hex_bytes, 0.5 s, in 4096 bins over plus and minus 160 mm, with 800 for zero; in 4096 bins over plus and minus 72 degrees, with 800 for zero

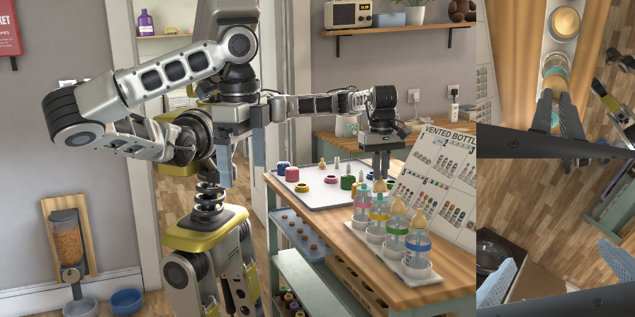R -3 231 713, 0 100 0, 48 0 88, 110. L 360 396 1109, 0 100 0, -99 0 -13, 11. Base. Camera 598, -2 28 96, 100 6 0

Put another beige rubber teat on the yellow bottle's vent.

80080080080080080000080A7FA8F7800800800FFF800800800
